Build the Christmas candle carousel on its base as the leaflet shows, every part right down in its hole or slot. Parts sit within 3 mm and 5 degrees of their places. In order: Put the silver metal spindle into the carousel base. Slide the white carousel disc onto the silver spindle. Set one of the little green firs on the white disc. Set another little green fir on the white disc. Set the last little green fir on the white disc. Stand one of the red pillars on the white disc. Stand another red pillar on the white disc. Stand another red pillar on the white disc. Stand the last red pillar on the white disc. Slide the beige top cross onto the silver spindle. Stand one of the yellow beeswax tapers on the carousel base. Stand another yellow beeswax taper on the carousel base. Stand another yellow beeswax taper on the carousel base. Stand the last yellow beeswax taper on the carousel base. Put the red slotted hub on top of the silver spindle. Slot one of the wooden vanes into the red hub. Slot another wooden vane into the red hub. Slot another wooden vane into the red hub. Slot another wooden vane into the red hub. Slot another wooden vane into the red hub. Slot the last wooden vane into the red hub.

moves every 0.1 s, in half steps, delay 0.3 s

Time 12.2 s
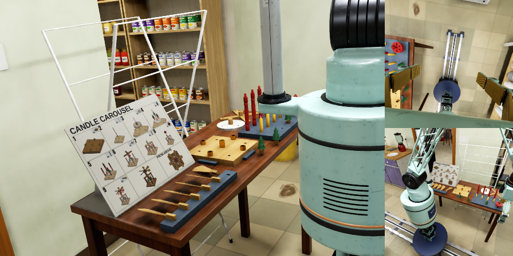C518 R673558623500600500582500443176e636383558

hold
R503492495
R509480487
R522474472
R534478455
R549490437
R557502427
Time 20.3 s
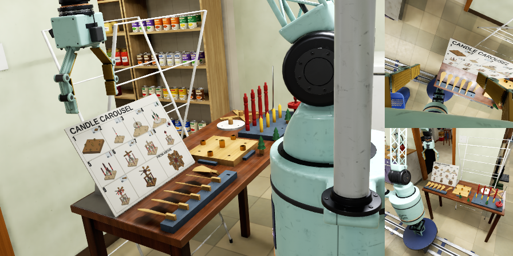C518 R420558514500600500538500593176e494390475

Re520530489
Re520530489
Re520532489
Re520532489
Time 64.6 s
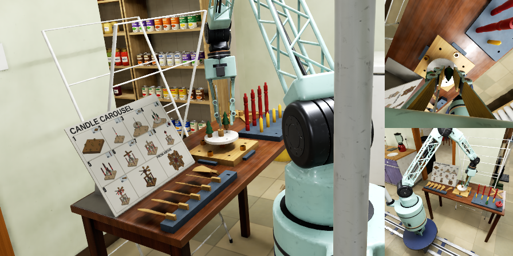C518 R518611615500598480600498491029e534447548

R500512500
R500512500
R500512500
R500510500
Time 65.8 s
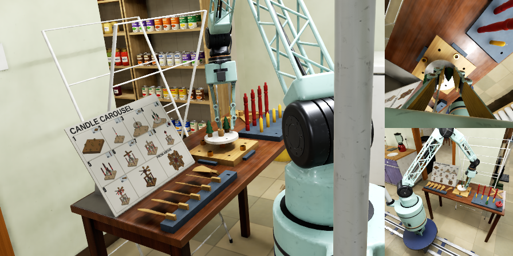C518 R518616615500598480600498491029e534450550

hold
hold
hold
hold
hold
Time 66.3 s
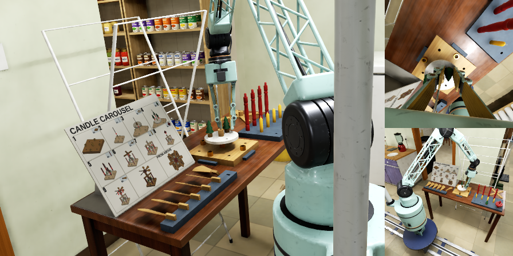C518 R518616615500598480600498491034e534450550

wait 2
R501484504
R500464510
R506446523
R513440536
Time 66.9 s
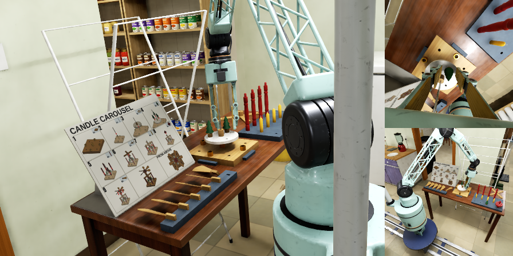C518 R518616615500598480600498491048e534449550

R529442542502500500500
R547448542508500500500
R570460537512500499500
R589468530514500499500
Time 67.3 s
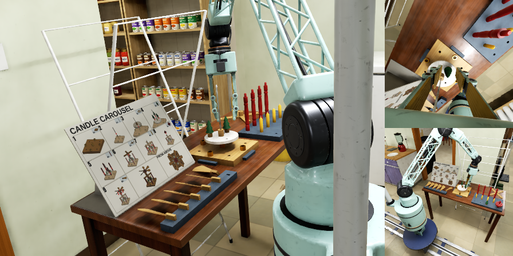C518 R519606620500598480600498491048e536447548

R601480525518500498500
R606488522520500497500
R608500521520500497500
R608510523520500497500
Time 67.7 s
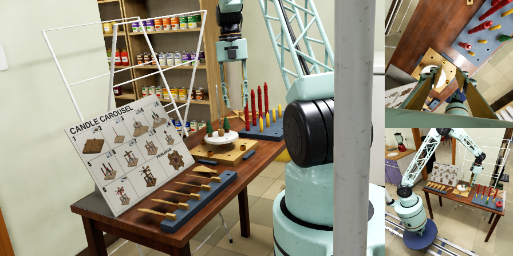C518 R536596628500599489600499491048e547441542

R605518526519500495500
R602524529521500495500
R598534532521502495500
R595540535519502495500
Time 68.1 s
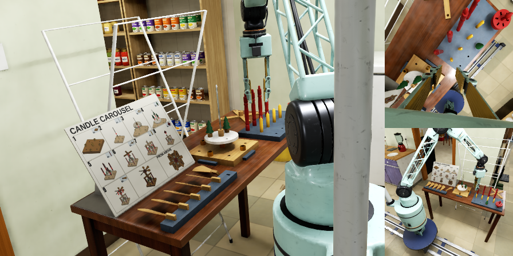C518 R559597633499600503600501491048e559439539

R582550542516500496500
R569554547514500497500
R548564554
R530570555
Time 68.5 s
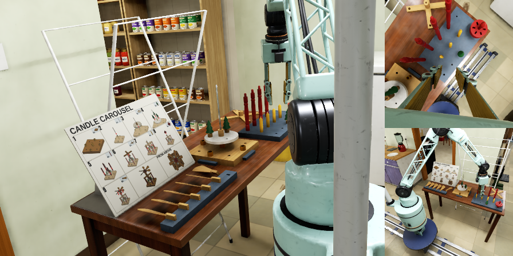C518 R580604641500599515600501491048e569442542

R511572545
R501564531
R498550519505500497500
R498538509
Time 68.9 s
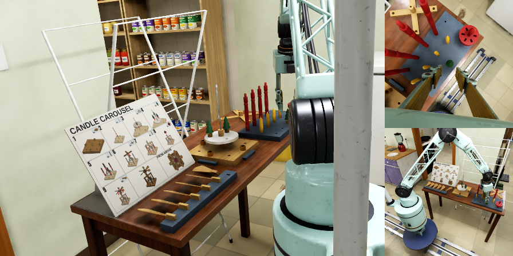C518 R589618652501598518600501491048e575453555

R499520502
R498508500
hold
hold
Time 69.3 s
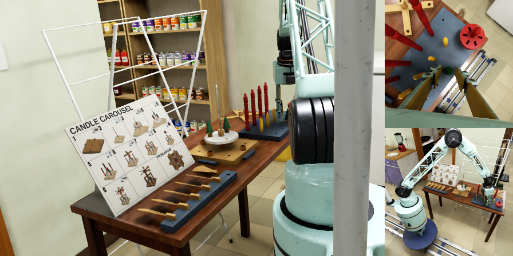C518 R589628655502598520600500491048e575458560

hold
hold
R500500500500500500460
R500500500500500500460
